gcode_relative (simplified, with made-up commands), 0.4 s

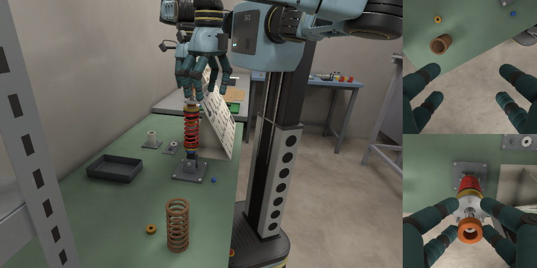R 356 74 359, 0 0 -100, -45 -89 0, 22, tips 19 -19 131, 19 19 131, -19 21 131, -19 -20 131. L 378 339 394, 0 -1 -100, -87 -50 0, 63, tips 18 39 131, 19 -40 131, -19 -40 131, -19 40 131. Base. Camera 550 828 511, -29 -87 -40, -95 31 3

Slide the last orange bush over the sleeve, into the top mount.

T1 G91 G1 X-0.1 Y-0.2 Z-16.3 A0.0 B0.0 C0.0 S21.7
T1 M100 (middle) 0.0 -1.1 -1.0
T1 M100 (ring) 0.0 1.0 -1.0
T2 G91 G1 X0.0 Y0.0 Z0.0 A0.0 B0.0 C0.0 S63.4
